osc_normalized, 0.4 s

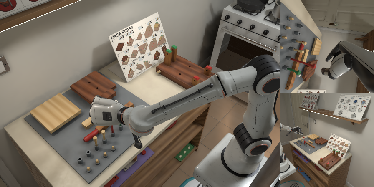R 572 351 246, 67 -52 -53, 61 79 -1, 18, tips 22 39 176, 21 94 178, 9 62 106, -14 58 94, -30 55 85. Base. Camera -51 762 1070, 50 -50 -71, -70 -71 1

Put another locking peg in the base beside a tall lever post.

[-0.027, 0.398, -0.304, 0.007, -0.003, 0.079, 0.73, 0.000, 0.000, 0.000, 0.000, 0.000, 0.000, 0.000, 0.000, 0.000, 0.000, 0.000, 0.000, 0.000, 0.000, 0.000, 0.000, 0.000, 0.000]
